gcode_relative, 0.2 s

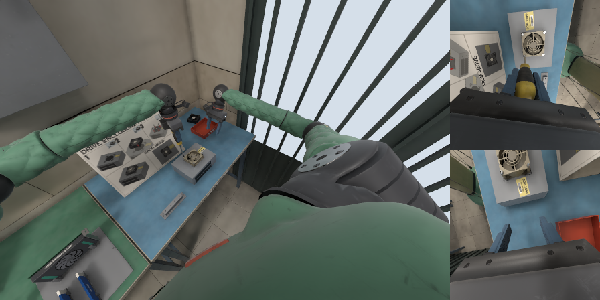R 684 -402 163, -12 41 -91, 96 28 0, 60. L 653 -186 263, 0 0 -100, -100 2 0, 29. Base. Head -38 50. Camera 126 -54 768, 50 -39 -77, -62 -79 0

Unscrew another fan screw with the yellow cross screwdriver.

T2 G91 G1 X-0.1 Y0.0 Z-0.3 A0.0 B0.1 C-22.3 S0.0
